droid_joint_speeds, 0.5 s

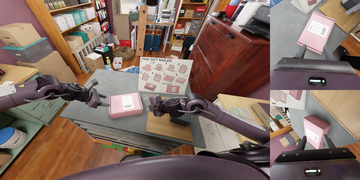R joints 9 66 -26 139 -45 -36 9, 427 -132 154, 59 39 -71, -70 -18 -69, 60. L joints 111 61 -122 119 -38 8 -100, 477 121 174, 24 -53 -81, -93 -37 -3, 60. Torso joints 789. Base. Head -9 49. Camera 132 -12 647, 65 -10 -75, -15 -99 0

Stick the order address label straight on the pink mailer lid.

[0.16, 0.21, 0.21, -0.08, -0.33, 0.53, 0.22, 0.45, 0.16, 0.27, -0.07, 0.00, -0.16, 0.18, -0.20, 0.45, 0.001, 0.000, 0.000, 0.000, 0.00, 0.00]
